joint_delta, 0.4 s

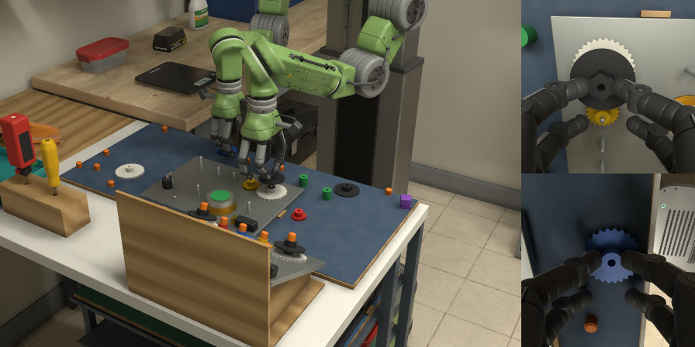R joints -20 -20 38 89 128 137 -39, 396 -83 32, 0 0 -100, -99 -12 -1, 13, tips 19 -11 147, 18 18 147, -18 22 146, -18 -22 147. L joints -13 12 14 90 114 155 -46, 501 102 76, 0 0 -100, 99 11 0, 16, tips 19 10 145, 18 -22 146, -18 -25 146, -18 25 146. Torso joints 805. Base. Camera 1470 883 793, -67 -54 -50, -63 78 -1

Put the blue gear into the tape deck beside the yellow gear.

R501500498501502497501487t501505499i500496499m500500500r500500500 L499502485505520477520485t500493497i500509497m500499500r500501500 B500500500
